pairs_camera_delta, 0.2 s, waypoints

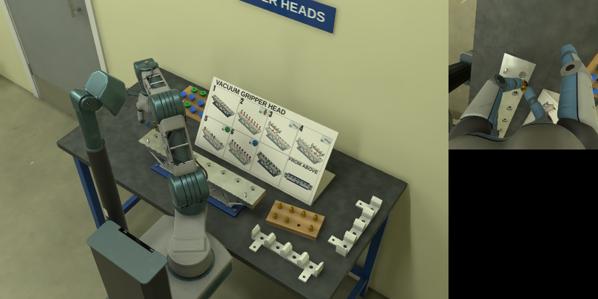R -271 -101 2076, 3 70 71, 88 -35 31, 6, tips 0 -13 157, 99 0 155, 0 12 158, -99 0 155. Base. Camera 1579, -3 -70 -71

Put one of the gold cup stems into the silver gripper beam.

position x=+0 y=+7 z=+6 rotation rx=+0.0 ry=-0.1 rz=-0.2 grip=-6 thumb thumb_x=+0 thumb_y=+12 thumb_z=-7 index index_x=+0 index_y=+0 index_z=+0 middle middle_x=+0 middle_y=-19 middle_z=-11 ring ring_x=+0 ring_y=+0 ring_z=+0 | base forward=+0 left=+0 turn_left=+0.0
